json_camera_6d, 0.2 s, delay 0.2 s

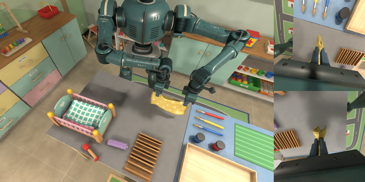R 122 16 809, -5 64 77, 38 -70 61, 6. L 272 68 778, -6 63 77, -37 70 -60, 7. Base. Camera 846, 4 -59 -81
{"right": {"position": [0.122, 0.016, 0.809], "rotation": [-0.923, -0.326, 0.204, 0.381, -0.699, 0.605], "gripper": 0.006}, "left": {"position": [0.272, 0.068, 0.778], "rotation": [0.926, 0.324, -0.193, -0.372, 0.704, -0.604], "gripper": 0.007}, "base": [0.000, 0.000, 0.000]}

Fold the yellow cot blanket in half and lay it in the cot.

{"right": {"position": [0.080, -0.012, 0.779], "rotation": [-0.954, -0.261, 0.149, 0.294, -0.704, 0.646], "gripper": 0.006}, "left": {"position": [0.234, 0.030, 0.756], "rotation": [0.955, 0.260, -0.146, -0.291, 0.707, -0.645], "gripper": 0.006}, "base": [0.000, 0.000, 0.000]}
